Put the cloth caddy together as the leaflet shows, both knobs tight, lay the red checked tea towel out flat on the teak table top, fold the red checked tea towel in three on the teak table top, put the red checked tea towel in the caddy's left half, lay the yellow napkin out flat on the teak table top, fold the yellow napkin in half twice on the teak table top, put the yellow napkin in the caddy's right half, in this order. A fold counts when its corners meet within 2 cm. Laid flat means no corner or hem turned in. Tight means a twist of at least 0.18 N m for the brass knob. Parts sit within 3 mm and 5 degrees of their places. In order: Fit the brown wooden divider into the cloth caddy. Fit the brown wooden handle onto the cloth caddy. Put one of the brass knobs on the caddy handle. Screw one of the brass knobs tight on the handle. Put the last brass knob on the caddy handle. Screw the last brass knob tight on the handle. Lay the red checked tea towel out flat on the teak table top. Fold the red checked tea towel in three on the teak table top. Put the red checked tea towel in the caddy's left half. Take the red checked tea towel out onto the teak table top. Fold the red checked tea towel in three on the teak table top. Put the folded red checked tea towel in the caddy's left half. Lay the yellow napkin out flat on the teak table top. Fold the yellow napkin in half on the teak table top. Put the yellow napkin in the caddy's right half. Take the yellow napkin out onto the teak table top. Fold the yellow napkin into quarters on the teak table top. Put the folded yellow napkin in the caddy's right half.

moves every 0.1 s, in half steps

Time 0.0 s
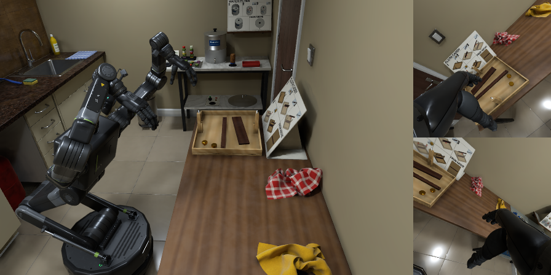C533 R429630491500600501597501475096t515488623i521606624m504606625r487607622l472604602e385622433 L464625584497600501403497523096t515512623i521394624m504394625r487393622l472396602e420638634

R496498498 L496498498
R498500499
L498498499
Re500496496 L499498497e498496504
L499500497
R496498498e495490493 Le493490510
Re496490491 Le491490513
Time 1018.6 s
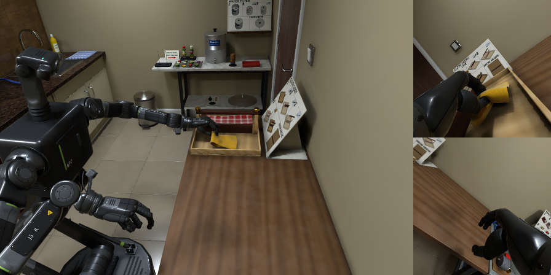C533 R442659390534594500594466498047t515515625i524578626m507578626r490540566l479539559e356656336 L501688561563578499422563501000t516458623i523444625m506444624r490457556l478458551e379664594

L486508502500500509500
L486508502502500510500
L488510501501500512500
L489510499501500512500
L491508500501500512500
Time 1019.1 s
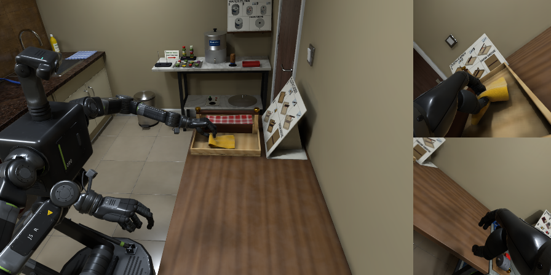C533 R442659390534594500594466498047t515515625i524578626m507578626r490540566l479539559e356656336 L497691562556583499417556501000t516458623i523444625m506444624r490457556l478458551e379658597

L491510500501500512500
L493508501500500509500
L495504502501500507500
hold
hold
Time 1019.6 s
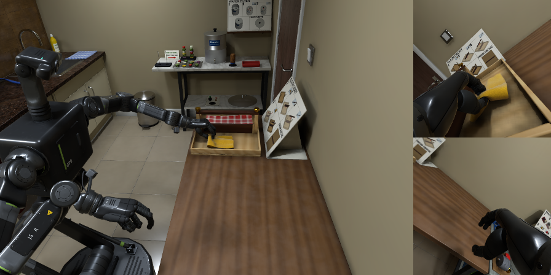C533 R442659390534594500594466498047t515515625i524578626m507578626r490540566l479539559e356656336 L496693562550586499414550501000t516458623i523444625m506444624r490457556l478458551e380655598

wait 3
Lt500495498i499504499
L503498499t500496499m500503499
L504500497t500499500i500502500m500501500r500501502l500501501
L504500497499500502500t499504501i500498500m500498500r500502507l501501502
L504500497t499509502i501494501m500494501r500502506l501502507
L503498499t499507502i501496501m500496501l500502505
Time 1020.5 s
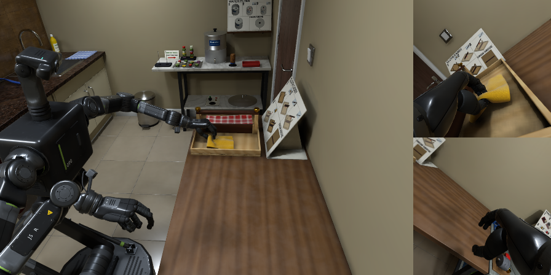C533 R442659390534594500594466498047t515515625i524578626m507578626r490540566l479539559e356656336 L497693562550587499413550501009t515464624i523441625m507441625r490459562l479460555e381655598

L498498499501500503500t500508501i501494501m500494501r500500502l500501503
L493498501500500504500t500503500i500499500m500498500r500500502l500500502
L490496502500500504500t500505500i500495500m500495500r500500502
L488498501502500505500t500501500i500500499m500499500r500500502
L488498501502500505500t500504500i500495500m500496500r500500502l500500501
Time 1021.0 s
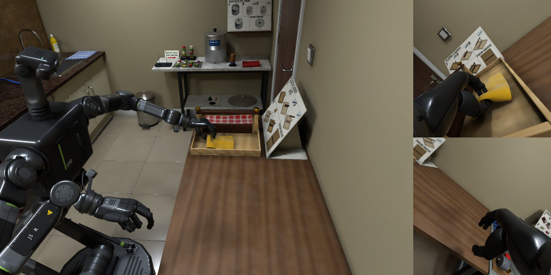C533 R442659390534594500594466498047t515515625i524578626m507578626r490540566l479539559e356656336 L495693562547588500412547501019t515470625i524436625m507436625r490459564l478460558e380653598

L488496501499500506500t500501500i500499500m500499500
L490496502499500506500t500504500i500495500m500496500
L490496502501500507500t500501500i500499500m500499500
L490496502501500507500t500504500i500496500m500496500
L491494500501500507500t500502500i500499500m500499500
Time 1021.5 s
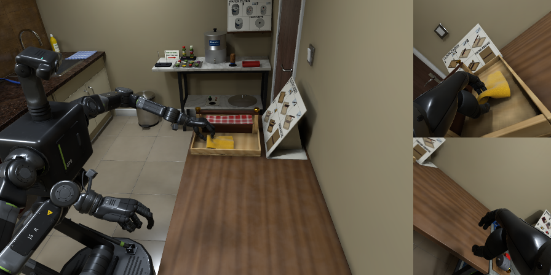C533 R442659390534594500594466498047t515515625i524578626m507578626r490540566l479539559e356656336 L492692562542591500409542501028t515474625i524432625m507432625r490459566l478460559e380649600

L491494500499500506500t500504500i500496500m500496500
L491494500499500506500t500501500i500499500m500499500
L493486501500500504500t500503500i500497500m500497500
L494480499i500499500m500499500
L495476497t500503500i500497500m500497500
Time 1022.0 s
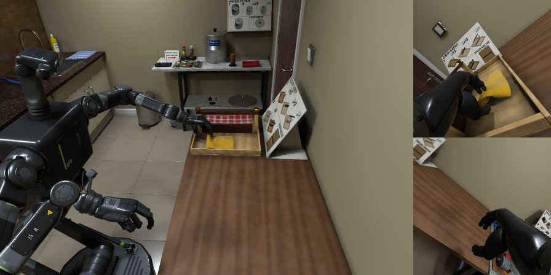C533 R442659390534594500594466498047t515515625i524578626m507578626r490540566l479539559e356656336 L490690562538592499408538501034t515478625i524428625m507429625r490459566l478460559e379645601

L496478498i500499500m500499500
L496478498t501503500i500498500m500497500
L496476498t501502500m500499500
L497464494t500503500i500497500m500497500
L497454489t500501500i500498500m500499500
